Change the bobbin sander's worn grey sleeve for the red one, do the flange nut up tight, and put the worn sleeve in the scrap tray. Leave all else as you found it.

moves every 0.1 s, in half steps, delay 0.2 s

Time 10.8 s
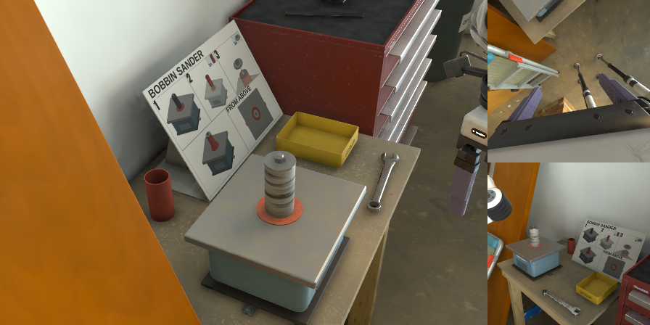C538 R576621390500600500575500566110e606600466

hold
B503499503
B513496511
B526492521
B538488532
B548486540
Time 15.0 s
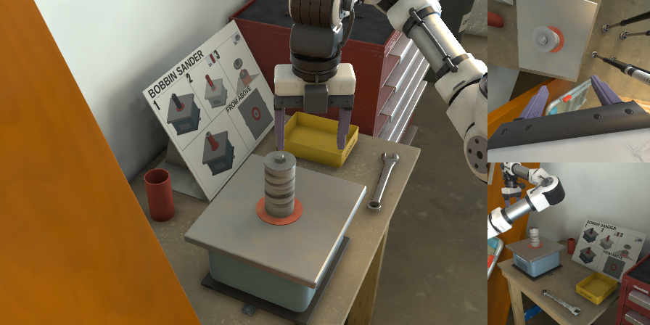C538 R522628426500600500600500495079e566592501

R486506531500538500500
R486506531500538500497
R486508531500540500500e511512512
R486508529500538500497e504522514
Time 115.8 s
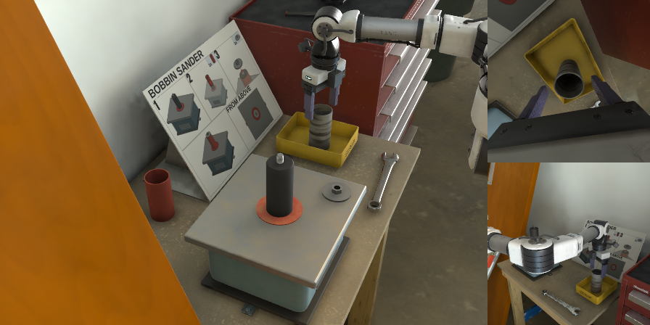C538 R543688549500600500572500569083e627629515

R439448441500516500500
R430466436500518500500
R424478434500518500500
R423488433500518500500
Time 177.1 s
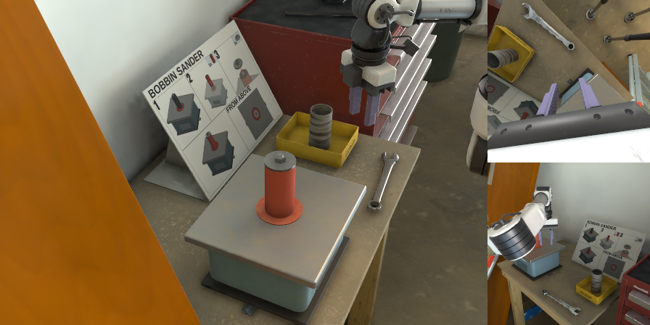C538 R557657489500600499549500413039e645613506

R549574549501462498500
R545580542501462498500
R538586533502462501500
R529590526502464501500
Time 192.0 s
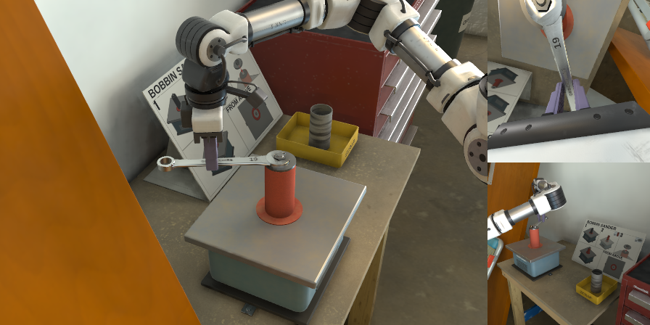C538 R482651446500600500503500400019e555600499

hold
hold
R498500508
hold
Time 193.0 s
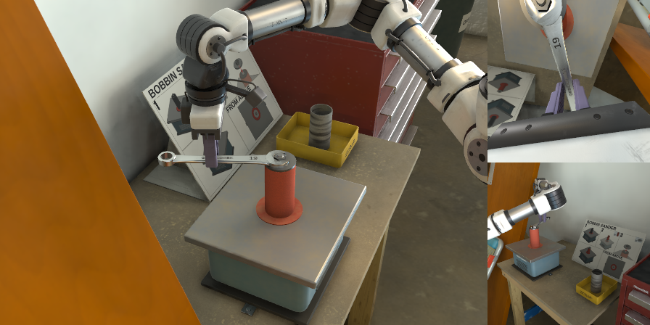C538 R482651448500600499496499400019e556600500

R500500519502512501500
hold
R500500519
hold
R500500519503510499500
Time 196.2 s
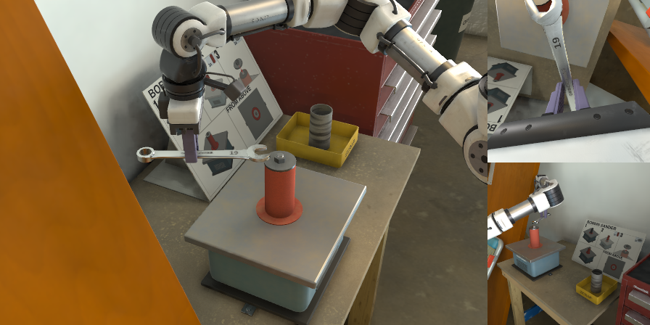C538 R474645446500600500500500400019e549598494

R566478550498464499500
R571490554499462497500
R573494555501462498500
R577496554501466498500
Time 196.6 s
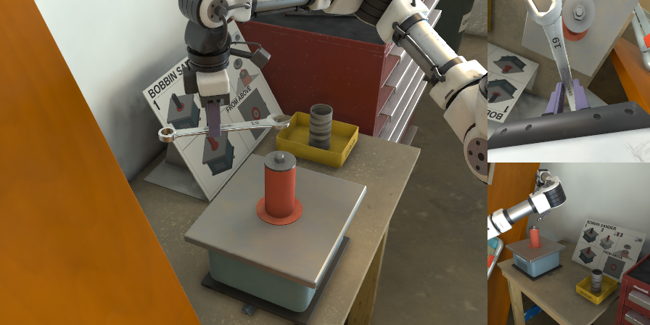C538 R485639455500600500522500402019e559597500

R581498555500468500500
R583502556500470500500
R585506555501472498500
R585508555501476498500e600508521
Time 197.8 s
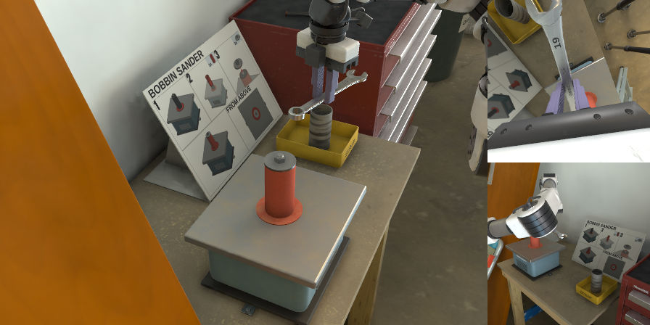C538 R538644488499600500574501432019e619605513

R577548541501482498500
R574556538501482498500
R568562536500482500500e578536466
R565566533500484500500e577516457
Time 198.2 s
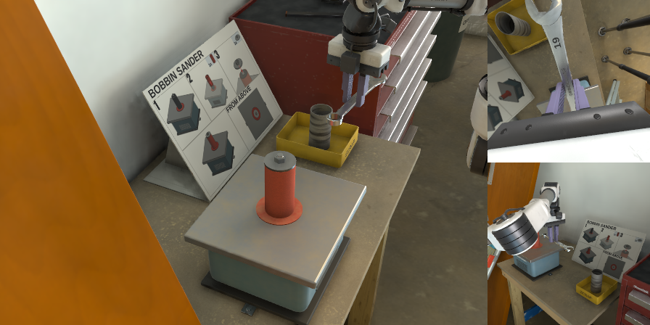C538 R554653496500600500583500444019e640610507

R562570530500486500500
R555578526500486500500
R548586521501488498500
R539590515503490499500
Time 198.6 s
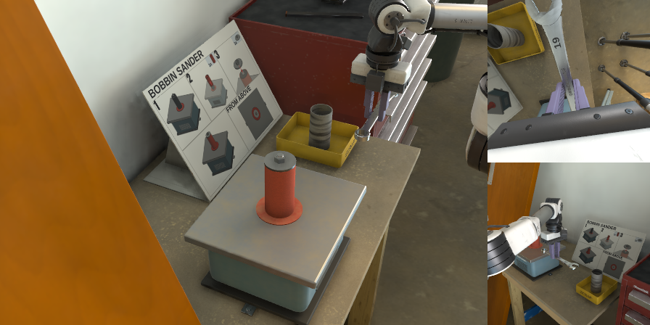C538 R567668503500600499589500454019e656618500

R530592510502492501500
R520596509500494500500
R512598508500496500500
R509600505
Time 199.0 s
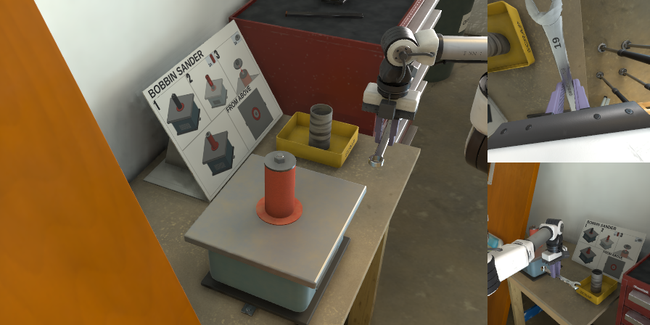C538 R575687506500600500592500460019e664629494

R506596500
R503578497
R501554498
R501526498
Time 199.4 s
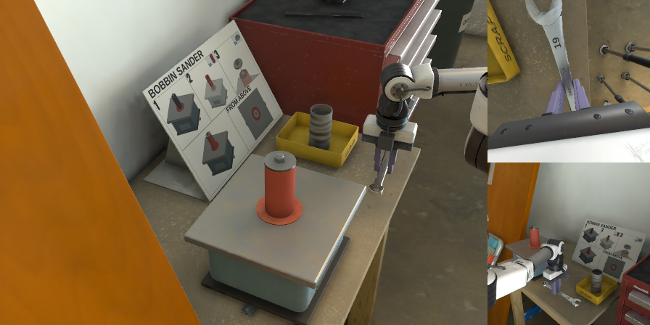C538 R576708507500600499592500461019e665639492

R501508498501498498500
hold
hold
R499502502
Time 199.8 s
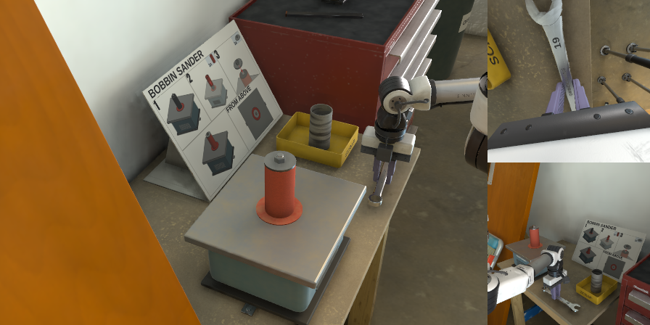C538 R576713507500600500593500462019e665642492

R499506502
R500512500
R502514501e504516495
R502514501
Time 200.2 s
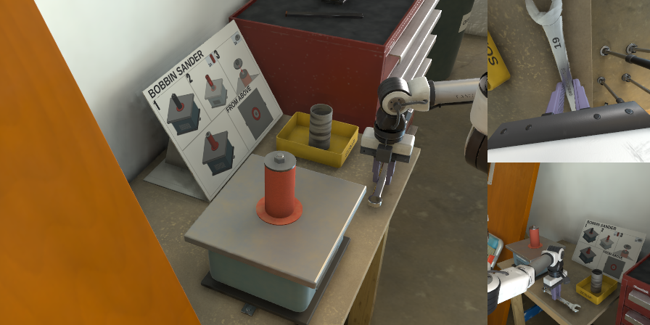C538 R576714507501600500593499462019e664643493

R500514500
R500512500502500501500
R499508502
hold
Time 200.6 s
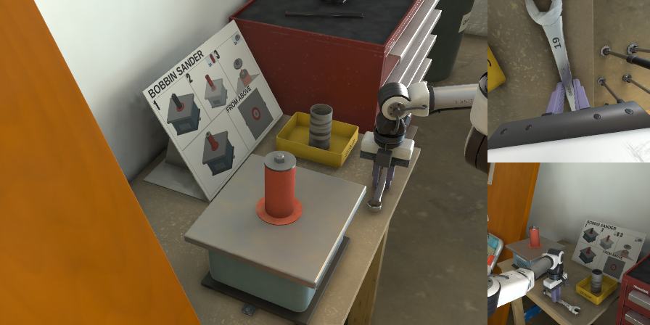C538 R576717507501600500593499462019e665645492

hold
R500502500
hold
R500502500500500500531
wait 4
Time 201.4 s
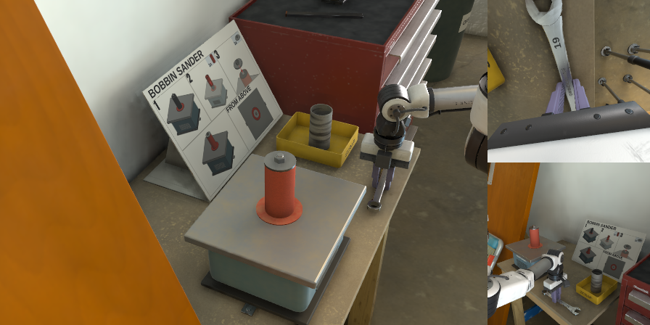C538 R576718507500600500593500462019e665646492

hold
hold
hold
hold
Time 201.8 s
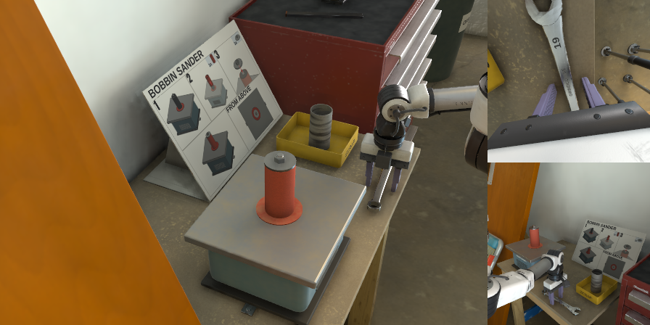C538 R576718507500600500593500462050e665646492

hold
R500480500500500500507
R500456500500500500520
R501428498
R501412498500500500530
R503404499e507456498
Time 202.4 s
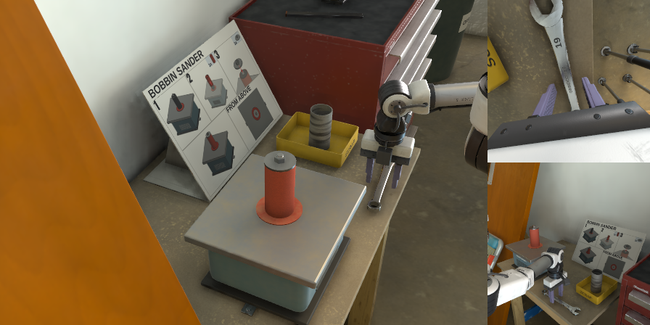C538 R576714507500600500593500462050e665643492

R503402499498500499512
R499404496
R497404495500500500508
R498404493
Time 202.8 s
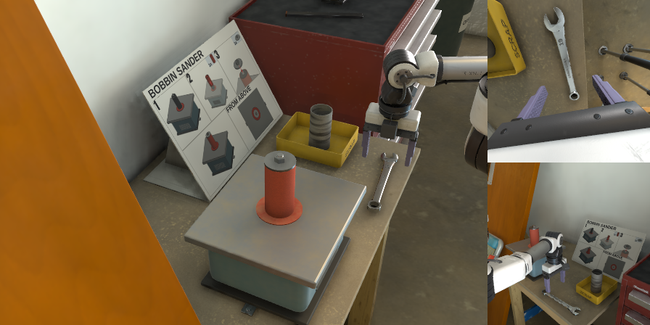C538 R577695507500600500593500462089e666634492

R500400494500500500507
R500400494
R500400494498502499505
R499402491
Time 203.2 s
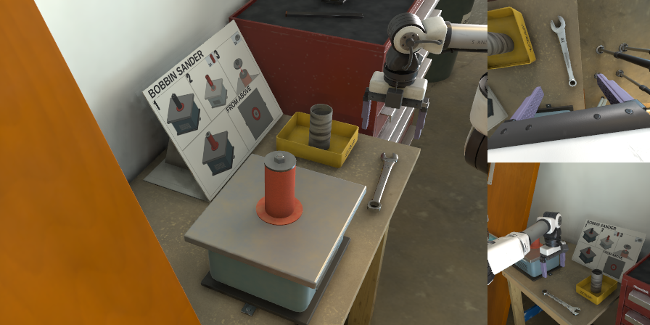C538 R576674505500600501593500462104e666623492

R499406491e495424482
R498422493e497426478
R499442496
R499470497
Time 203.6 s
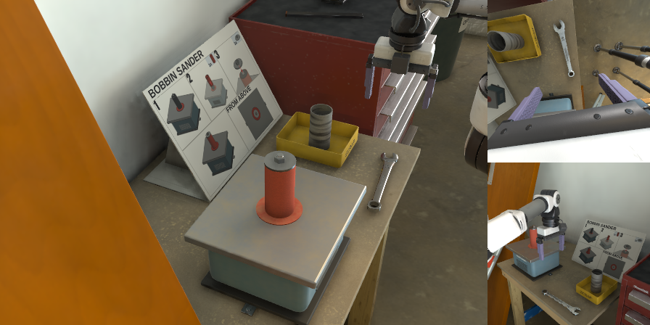C538 R576654504500600500592500462109e664611490

R500490500
hold
hold
hold
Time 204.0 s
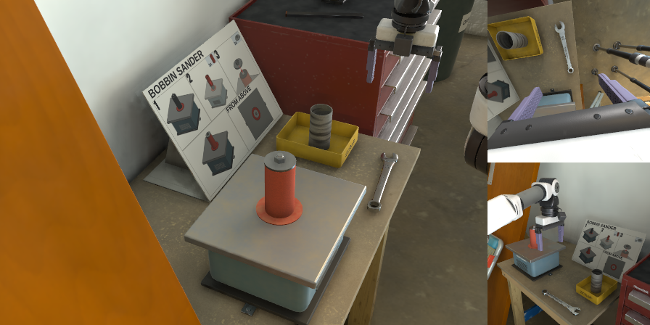C538 R576646503500600500592500462109e664605488

hold
hold
hold
hold
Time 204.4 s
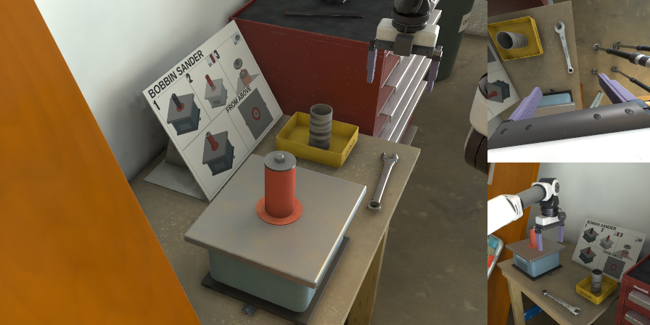C538 R576646503500600500592500461109e664605488

hold
hold
hold
hold
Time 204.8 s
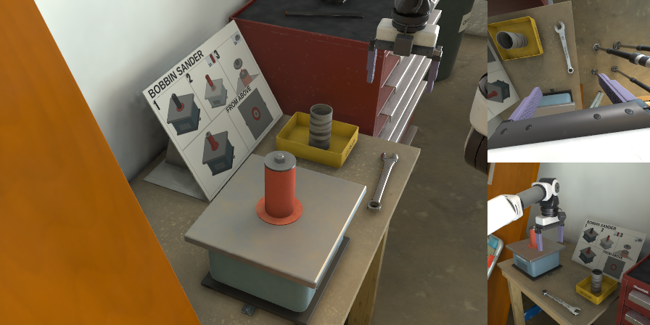C538 R576646503500600500592500461109e664605488

done
